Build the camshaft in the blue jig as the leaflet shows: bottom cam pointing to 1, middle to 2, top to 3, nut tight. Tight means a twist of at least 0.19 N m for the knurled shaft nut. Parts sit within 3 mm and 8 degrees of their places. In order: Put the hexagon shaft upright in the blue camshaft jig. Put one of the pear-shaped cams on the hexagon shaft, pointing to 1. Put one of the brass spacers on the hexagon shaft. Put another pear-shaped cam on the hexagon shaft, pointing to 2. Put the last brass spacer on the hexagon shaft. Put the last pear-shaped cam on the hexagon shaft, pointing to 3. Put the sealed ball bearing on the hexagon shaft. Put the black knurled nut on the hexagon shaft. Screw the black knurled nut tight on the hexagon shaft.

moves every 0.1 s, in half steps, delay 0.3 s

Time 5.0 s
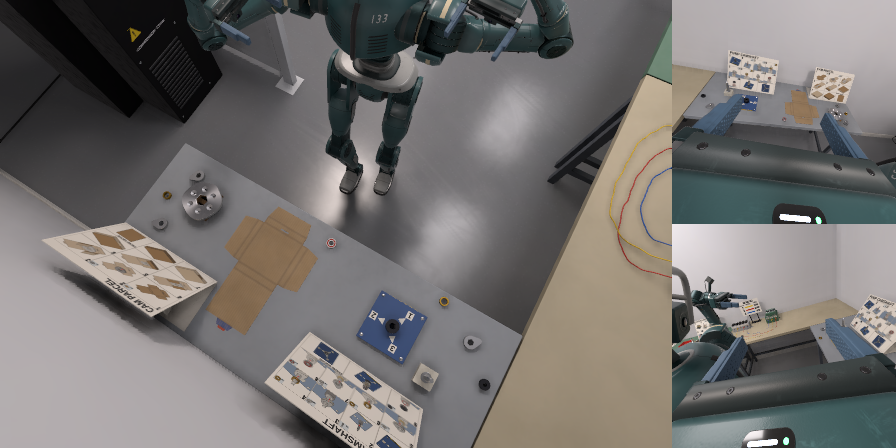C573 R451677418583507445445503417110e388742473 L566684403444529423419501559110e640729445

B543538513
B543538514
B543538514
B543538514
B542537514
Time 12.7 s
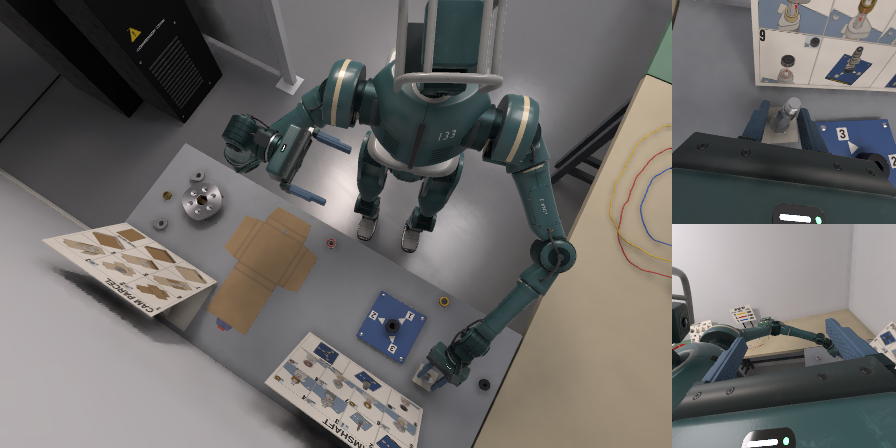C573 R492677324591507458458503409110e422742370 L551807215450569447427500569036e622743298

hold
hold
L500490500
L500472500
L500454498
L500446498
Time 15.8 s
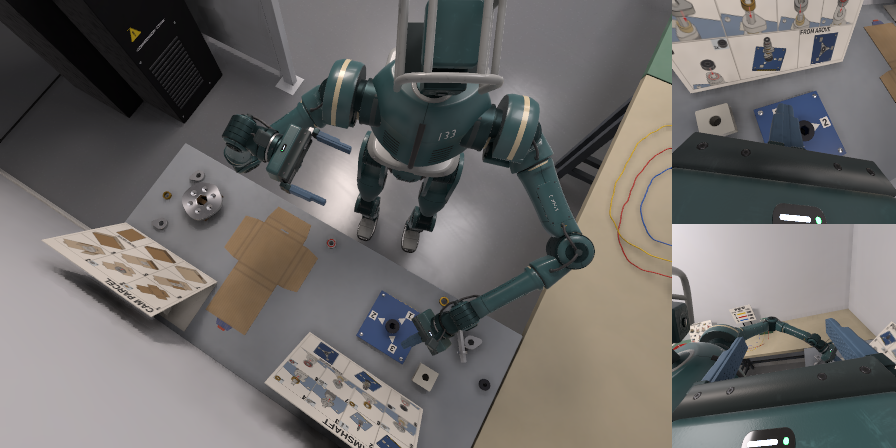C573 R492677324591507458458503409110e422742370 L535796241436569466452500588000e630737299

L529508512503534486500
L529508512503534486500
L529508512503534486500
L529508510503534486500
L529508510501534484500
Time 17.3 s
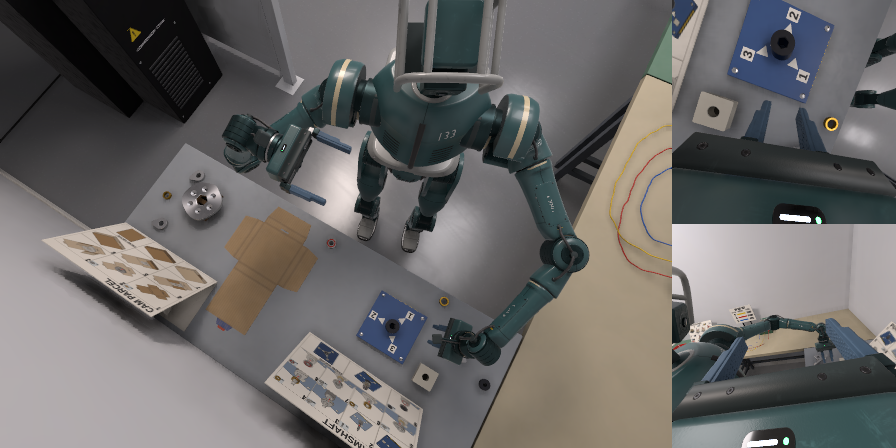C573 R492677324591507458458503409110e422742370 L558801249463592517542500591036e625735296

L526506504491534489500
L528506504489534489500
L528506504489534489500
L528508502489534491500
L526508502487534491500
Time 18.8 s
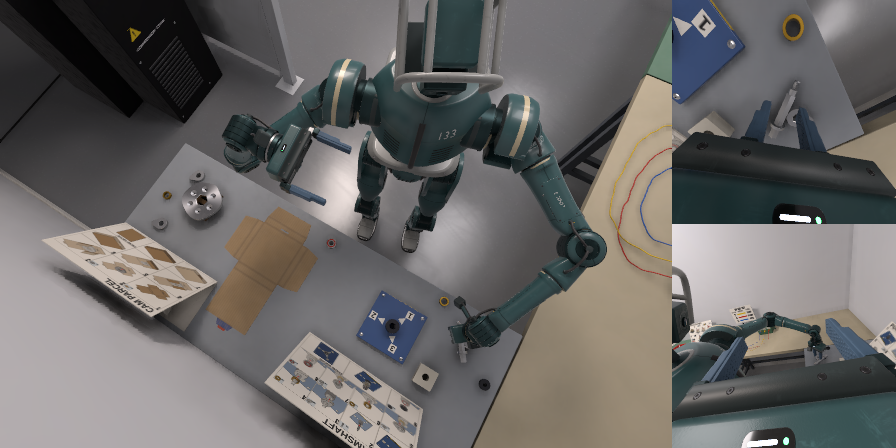C573 R492677324591507458458503409110e422742370 L580808251500600500598500518036e632730298

L504508500496508500500
hold
hold
hold
hold
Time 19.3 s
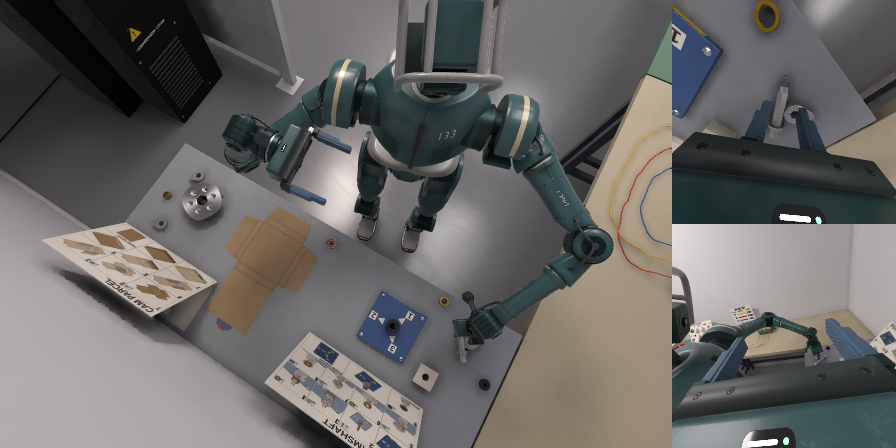C573 R492677324591507458458503409110e422742370 L583811251500600493600500502036e637730300

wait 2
L496520500502498500492
L496538500506498500500
L498544500506498500500
L498542498
L498540498
L500536500
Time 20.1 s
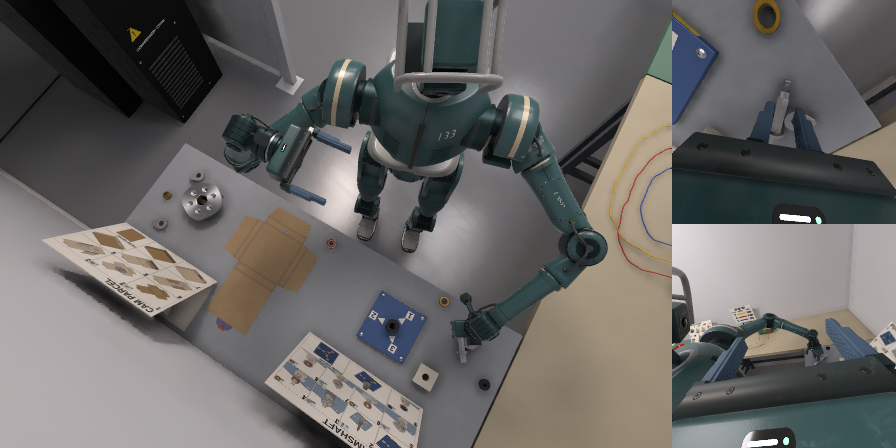C573 R492677324591507458458503409110e422742370 L583816251500600496600500503028e635732300

L500522500500498500500
hold
hold
hold
L500498498500500500472
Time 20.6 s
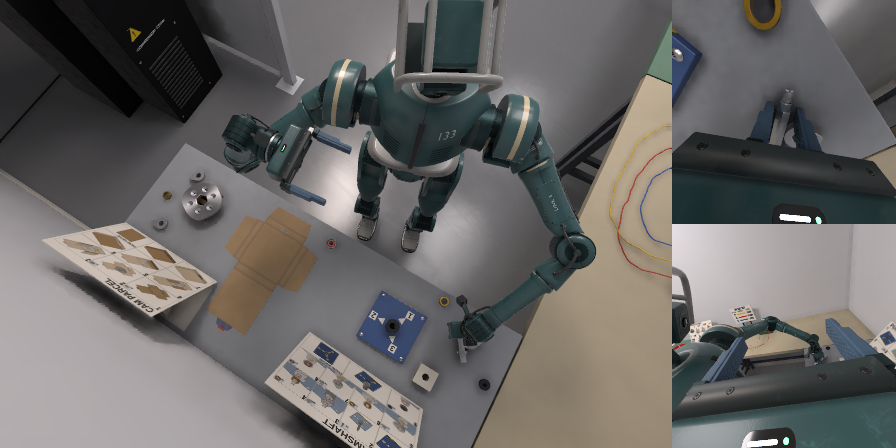C573 R492677324591507458458503409110e422742370 L583824251500600496600500504028e631737299

hold
L500500500
hold
hold
hold
hold
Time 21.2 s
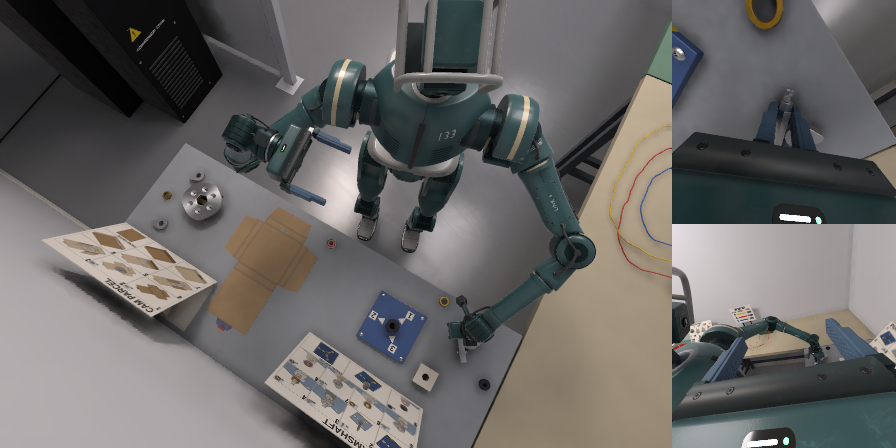C573 R492677324591507458458503409110e422742370 L583824251500600496600500504019e631737299

L500468500
L500436500
L500420498502498502500
L500426502508494501500
L496440502516486501500
L490456505522478501500
L486466507526474504500
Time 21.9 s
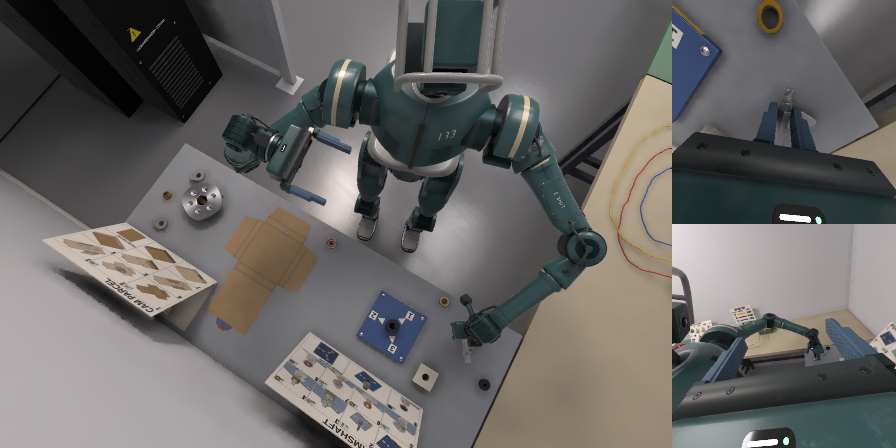C573 R492677324591507458458503409110e422742370 L583812251500600498600500505019e634732300

L482470507526474506500
L480472507528476506500
L476474508526476506500
L474478508527474508500
L473480510525474510500
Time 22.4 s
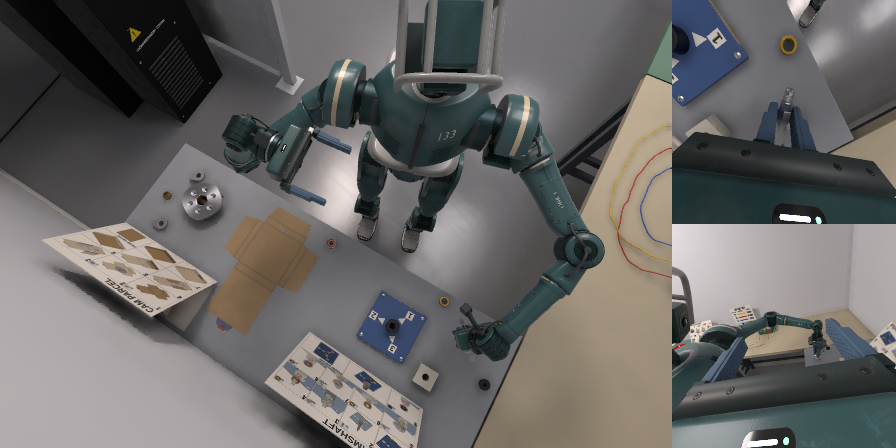C573 R492677324591507458458503409110e422742370 L579801253494598521596501526019e630729297

L472480508525474512500
L472480506525474512500
L470484506523474515500
L468486506523476515500
L468484504523476517500
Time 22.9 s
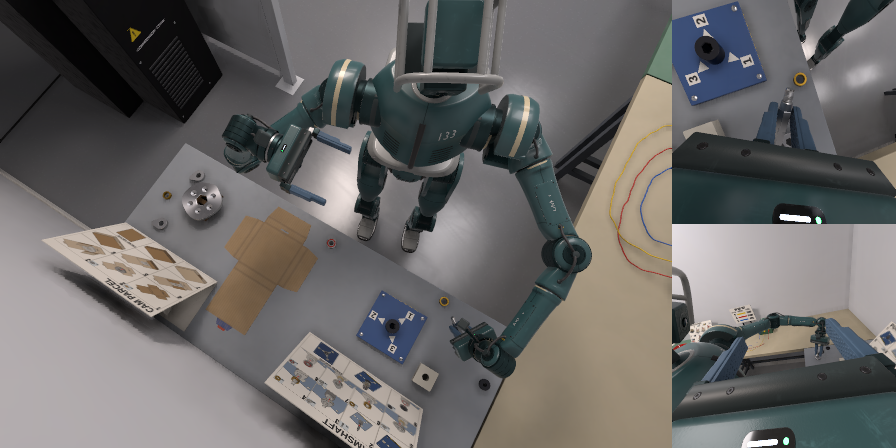C573 R492677324591507458458503409110e422742370 L572795255477588541587500549019e624731295

L468486504521474517500
L468486504519474519500
L468488504519474521500
L468488502519474521500
L468488500519474521500
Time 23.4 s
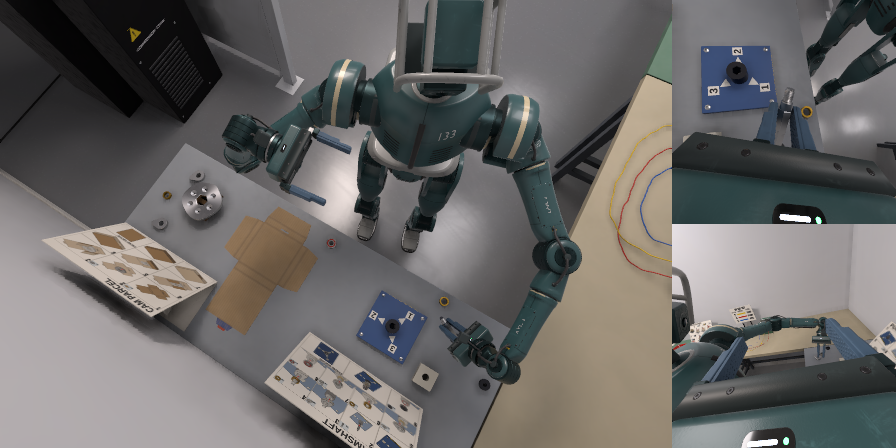C573 R492677324591507458458503409110e422742370 L563791256454573550573500568019e620735295

L468488500518474523500
L466490500516474523500e517518513
L466490500514474523500
L468492500514474525500
L468492498512474525500
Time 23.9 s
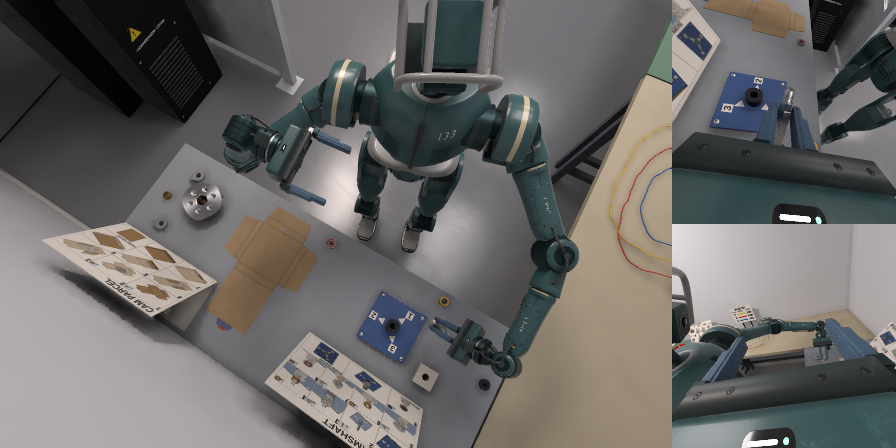C573 R492677324591507458458503409110e422742370 L554788257429552547555500584019e623741297

L468492498512474525500
L468494498510474527500
L468498498508474528500
L468500496508474528500
L468500496506476528500
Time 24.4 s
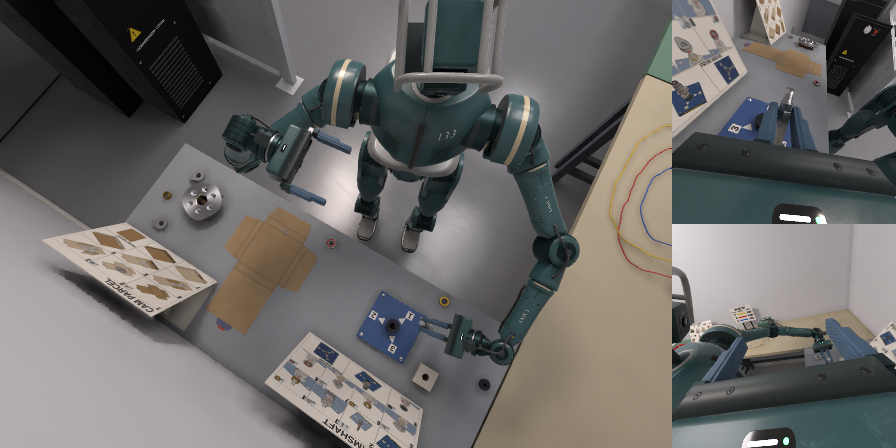C573 R492677324591507458458503409110e422742370 L545786256409528532533500594019e627748302

L468504498504476526500
L470506498504478526500
L478506497503482522500
L484506497501486514500
L492504499500492506500
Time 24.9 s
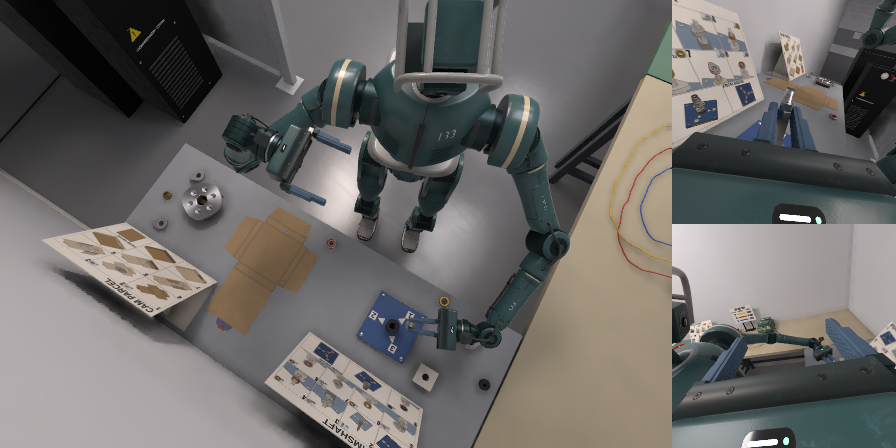C573 R492677324591507458458503409110e422742370 L536787255401502510510500599019e628759309

L498502500500498502500
hold
hold
hold
hold
hold
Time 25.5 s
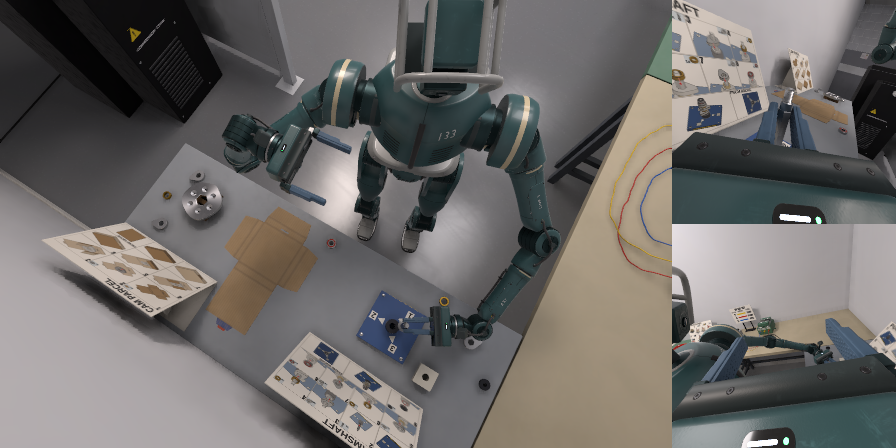C573 R492677324591507458458503409110e422742370 L534788255400493502502500600019e626766313

L490498501500494502500
L478500501500488502500
L474502502500488500500
L478502501500488500500
L482506501500488500500
L484508501500490500500
L490512501500494500500
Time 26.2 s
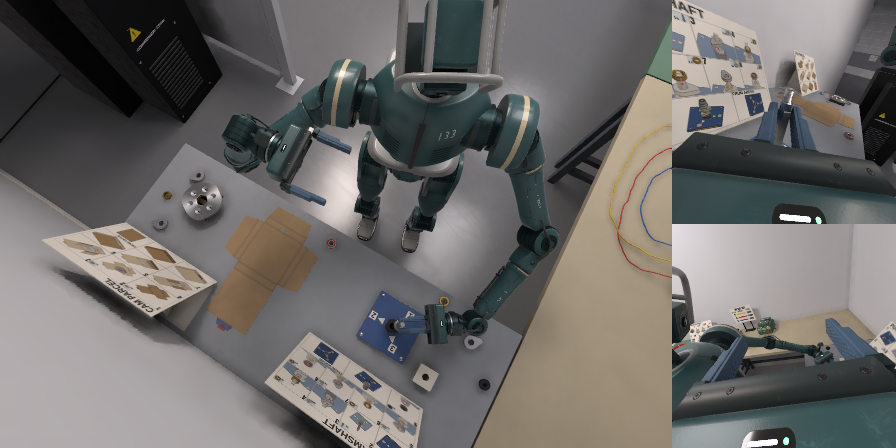C573 R492677324591507458458503409110e422742370 L530788255400493496496500600019e626767315

L496516500
L500520500
L500518500
hold
L500502502
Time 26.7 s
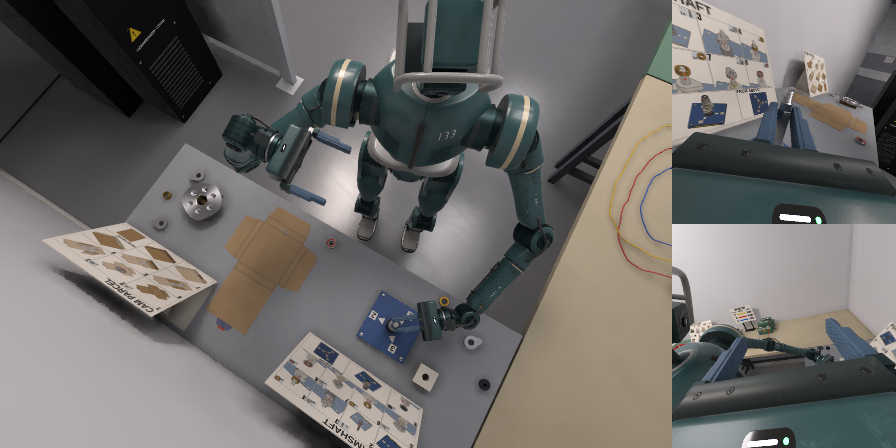C573 R492677324591507458458503409110e422742370 L526792255401493488488500599019e625770317

hold
hold
L500508500e498498496
L500518502e492502497
L500522502e488506501
L500518502e490506503
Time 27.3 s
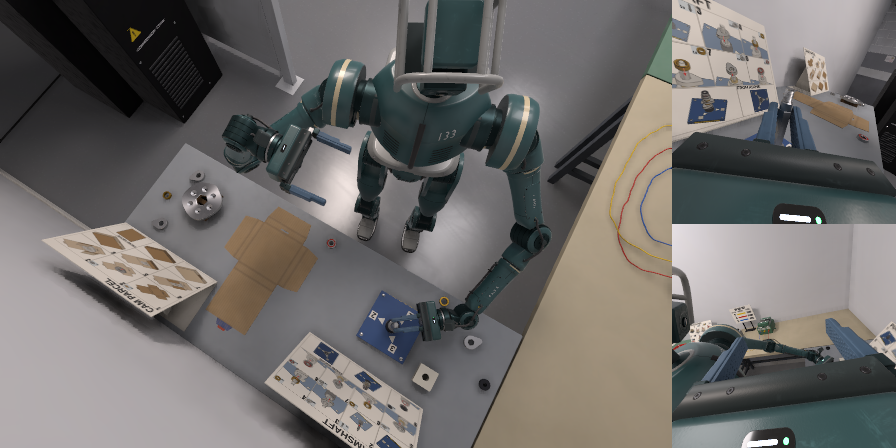C573 R492677324591507458458503409110e422742370 L526794255401493488488500599019e623771317

L500512502e494504500
Le498502500
hold
hold
L500504502500500500514
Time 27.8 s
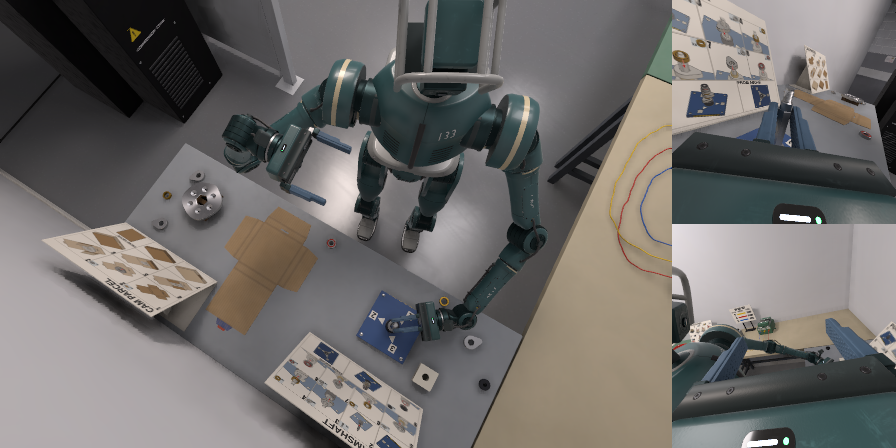C573 R492677324591507458458503409110e422742370 L526798255401493488488500599019e621772317

hold
hold
hold
hold
hold
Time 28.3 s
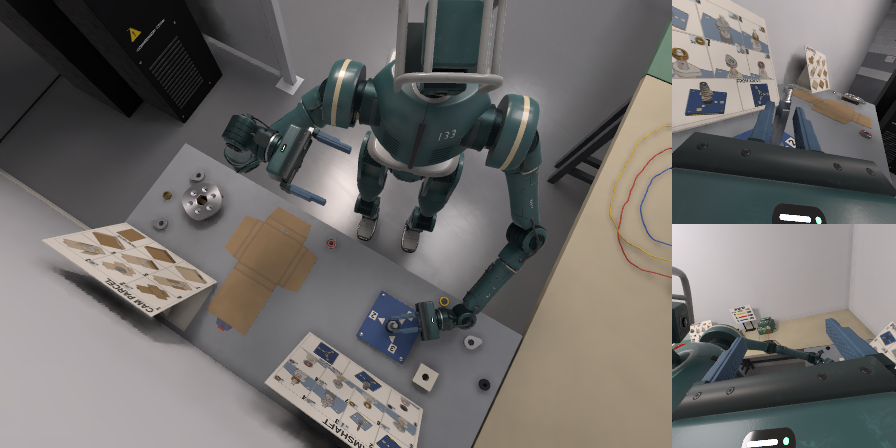C573 R492677324591507458458503409110e422742370 L526799255401493488488500599032e621773317

L528502502500500500533
L561504506502500498500
L585508509501498492500
L595508506501496486500
L596512500503494478500
L592512494504494470500
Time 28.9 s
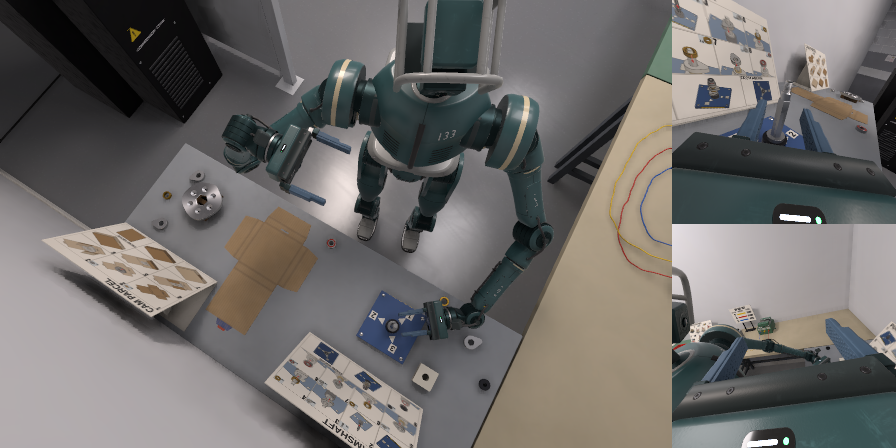C573 R492677324591507458458503409110e422742370 L535799256401494488488500599052e626772319

L586512492506494466500
L583510489506492468500e560434500
L583510487506492468500e550436501
L581510487508492465500
L579512487508492465500
